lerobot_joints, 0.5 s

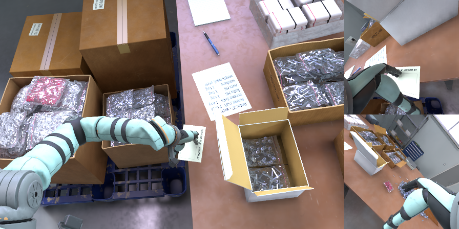R joints 151 36 -86 106 -111 100 -110, 397 79 350, 0 0 -100, 100 0 0, 81, tips 13 -10 103, 18 89 104, 3 89 105. L joints 14 52 8 116 75 -117 90, 456 427 22, -16 -11 -98, -81 -56 19, 81, tips 13 10 103, 18 -89 104, 4 -91 105. Torso joints 156. Camera 501 58 941, -7 48 -88, 99 -5 -11
{"right_j1.pos": 150.8, "right_j2.pos": 35.8, "right_j3.pos": -86.2, "right_j4.pos": 105.6, "right_j5.pos": -110.8, "right_j6.pos": 100.2, "right_j7.pos": -109.9, "right_grip.pos": 100, "right_thumb_x.pos": 12.6, "right_thumb_y.pos": -10.2, "right_thumb_z.pos": 103.3, "right_index_x.pos": 17.8, "right_index_y.pos": 89.0, "right_index_z.pos": 104.3, "right_middle_x.pos": 3.4, "right_middle_y.pos": 89.5, "right_middle_z.pos": 105.3, "left_j1.pos": 14.4, "left_j2.pos": 52.2, "left_j3.pos": 7.8, "left_j4.pos": 115.9, "left_j5.pos": 74.6, "left_j6.pos": -117.4, "left_j7.pos": 89.9, "left_grip.pos": 100, "left_thumb_x.pos": 12.7, "left_thumb_y.pos": 10.4, "left_thumb_z.pos": 103.3, "left_index_x.pos": 17.8, "left_index_y.pos": -89.1, "left_index_z.pos": 104.3, "left_middle_x.pos": 3.7, "left_middle_y.pos": -90.9, "left_middle_z.pos": 105.0, "t1.pos": 155.6}

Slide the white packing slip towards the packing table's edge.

{"right_j1.pos": 150.9, "right_j2.pos": 36.0, "right_j3.pos": -86.2, "right_j4.pos": 105.8, "right_j5.pos": -110.8, "right_j6.pos": 100.3, "right_j7.pos": -109.9, "right_grip.pos": 100, "right_thumb_x.pos": 12.6, "right_thumb_y.pos": -10.2, "right_thumb_z.pos": 103.3, "right_index_x.pos": 17.8, "right_index_y.pos": 89.0, "right_index_z.pos": 104.3, "right_middle_x.pos": 3.4, "right_middle_y.pos": 89.4, "right_middle_z.pos": 105.3, "left_j1.pos": 11.0, "left_j2.pos": 51.8, "left_j3.pos": 8.7, "left_j4.pos": 121.8, "left_j5.pos": 69.2, "left_j6.pos": -115.9, "left_j7.pos": 91.4, "left_grip.pos": 100, "left_thumb_x.pos": 12.7, "left_thumb_y.pos": 10.3, "left_thumb_z.pos": 103.3, "left_index_x.pos": 17.8, "left_index_y.pos": -89.0, "left_index_z.pos": 104.3, "left_middle_x.pos": 2.8, "left_middle_y.pos": -85.0, "left_middle_z.pos": 106.4, "t1.pos": 155.4}
